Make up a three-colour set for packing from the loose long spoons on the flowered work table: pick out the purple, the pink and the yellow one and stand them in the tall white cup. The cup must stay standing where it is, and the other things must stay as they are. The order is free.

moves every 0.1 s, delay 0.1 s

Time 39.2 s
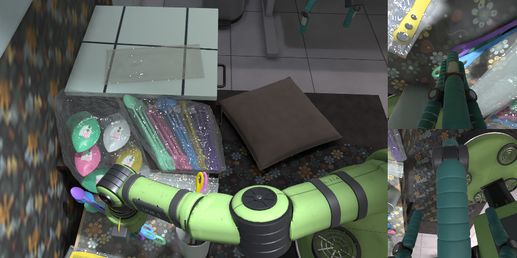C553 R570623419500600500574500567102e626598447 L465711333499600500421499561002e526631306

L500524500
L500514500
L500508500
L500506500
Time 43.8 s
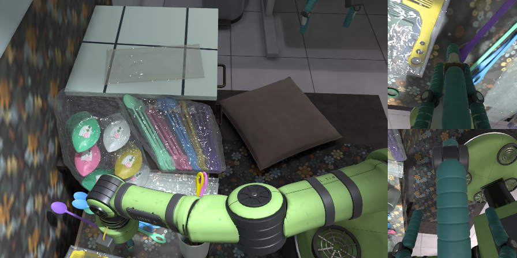C553 R570623419500600500574500567102e626598447 L461711328500600500438500579024e526634308

hold
L512482508502494495500e501490494
L523464515504488491500e504483489
L533449521505484487500
L536446522506483485500
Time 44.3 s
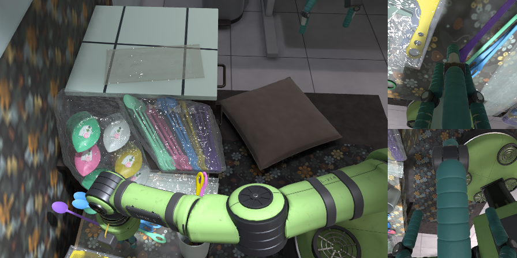C553 R569624419500600500574500567102e626598447 L464707330504600502434501575024e526632307

L536448521506482484500
L536449520506482484500
L535450520506482484500
L534451519506482485500
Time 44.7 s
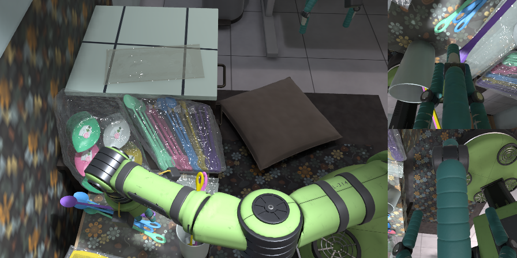C553 R570624419500600500574500567102e626598447 L476689337518598511421508560024e528627301

L533453518506482484500
L532455517506482484500
L530457516506482484500
L528458515506482485500
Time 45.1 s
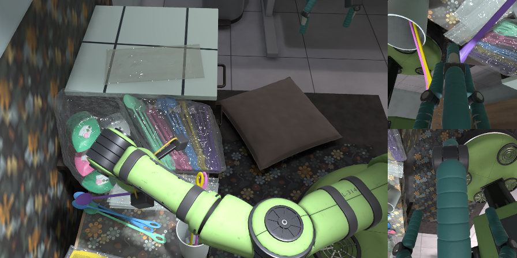C553 R570624419500600500574500567102e626598447 L487673344531592523412518544024e530625297

L527461513506482485500
L525462512506482485500
L523466510506482484500
L521467508507482484500
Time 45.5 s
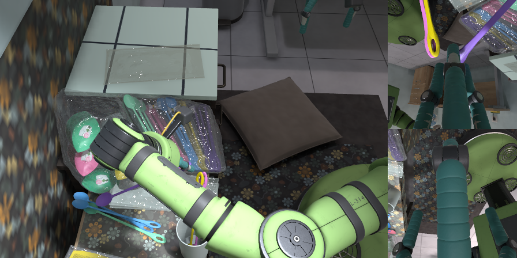C553 R570624419500600500574500567102e626598447 L496660349539584537409531526024e533625293

L519470506507482485500
L517472504507482485500
L515475503506483485500
L513477501506483485500
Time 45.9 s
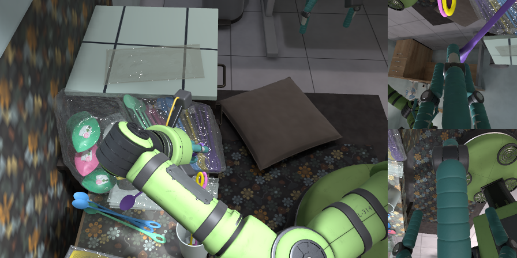C553 R570624419500600500574500567102e626598447 L502649351543574552411545510024e536627288

L511480499506482485500
L510482497506482485500e513516482
Re500502499 L507484495506482485500e514519484
L506486494506483486500
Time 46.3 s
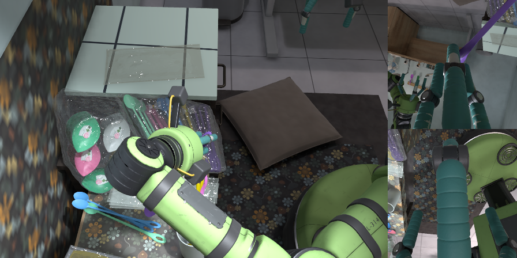C553 R570624419500600500574500567102e626598447 L506642351543562566420560496024e540631282

L503489494506485487500
L502494494505488489500
L501497494504489491500e513503486
L501497493503490491500e516497484
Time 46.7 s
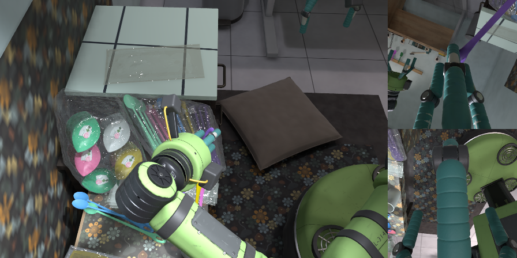C553 R570623419500600500574500567102e626598447 L508638349538551577432572487024e544637278

L500497492504488491500e520488480
Re500499500 L499497490504487490500e522485480
L498498492503490492500e517488485
Le509492492
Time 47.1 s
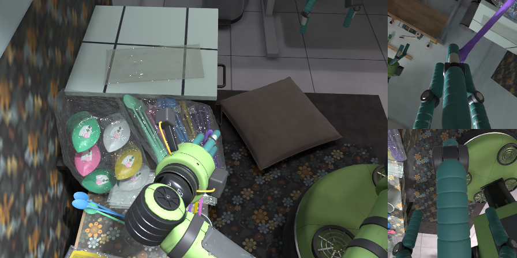C553 R570623419500600500574500567102e626598447 L508637347533543584442579482024e550634272

hold
hold
hold
L496520492504499499500
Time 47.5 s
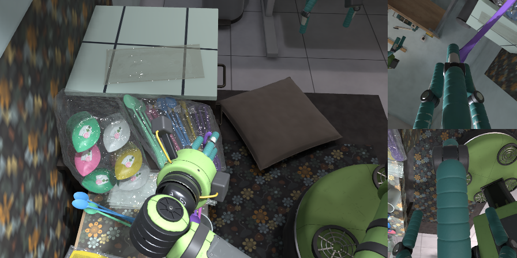C553 R570623419500600500574500567102e626598447 L508637345530541586446582480024e552632270

L492539484508499497500
L489557477511499496500
L488559477511499496500
L491549482508499497500e496510503
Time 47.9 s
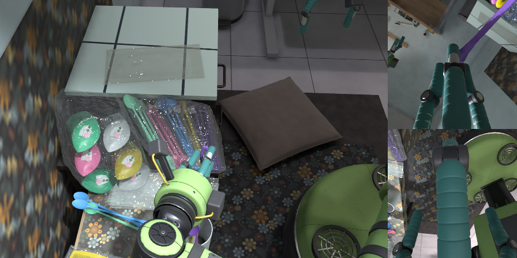C553 R570623419500600500574500567102e626598447 L506647341531534589448584486024e554633269

L494536487505500498500e496513504
L497526492503500499500e495514504
L498522496e497510503
L499516499
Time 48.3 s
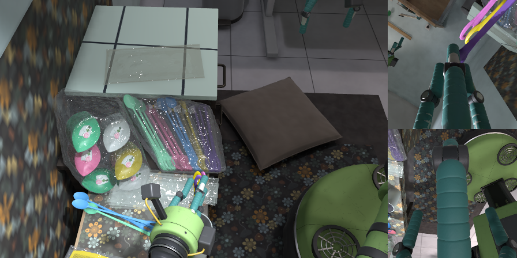C553 R570624419500600500574500567102e626598447 L503661336531525592451587493024e553637270

hold
hold
L500500500
hold
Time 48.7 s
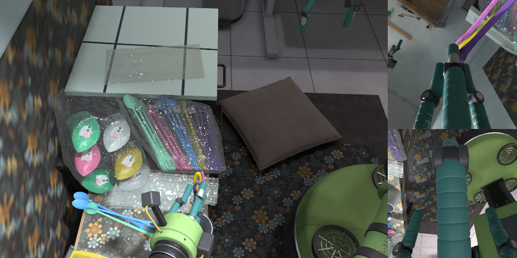C553 R570624419500600500574500567102e626598447 L503665336531525592451587493024e553638270

hold
L500500500500500500515
L500500500500500500512
hold
hold
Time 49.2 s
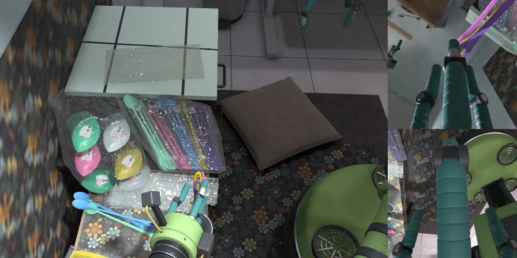C553 R570624419500600500574500567102e626598447 L503665336531525592451587493036e553638270

L497497490497500501500
L491492474492500503500
L485486458486500505500
L482482451481500507500
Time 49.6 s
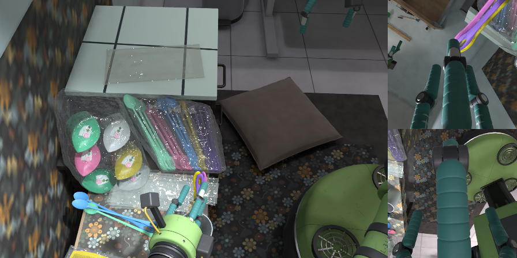C553 R570624419500600500574500567102e626598447 L502664333531528591450586490036e553638270

L485484458482500506500
L491489474
L496496489
hold
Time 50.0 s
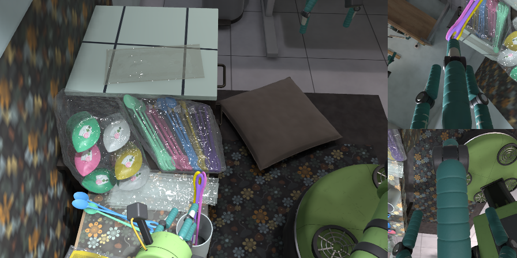C553 R570624419500600500574500567102e626598447 L497659319528547584445579474036e551635271

hold
hold
hold
hold
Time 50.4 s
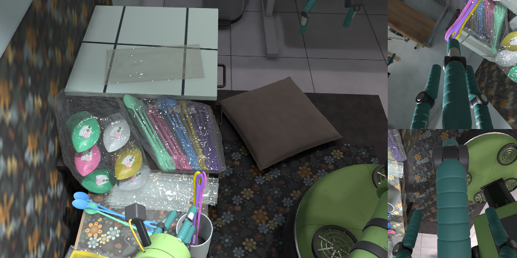C553 R570624419500600500574500567102e626598447 L497659318528547583445579474036e551635271

hold
hold
hold
hold
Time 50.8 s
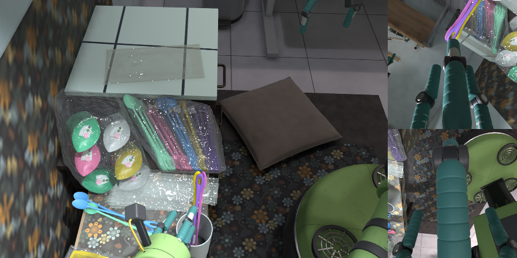C553 R570624419500600500574500567102e626598447 L497659318528547583445579474036e551635271

hold
hold
hold
hold
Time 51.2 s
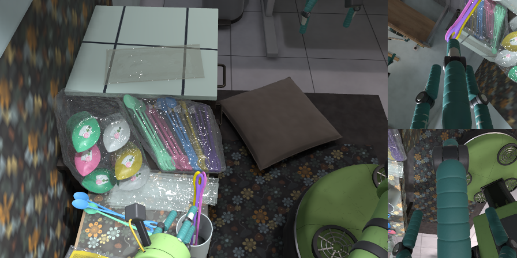C553 R570624419500600500574500567102e626598447 L497659318528547583445579474036e551635271

done
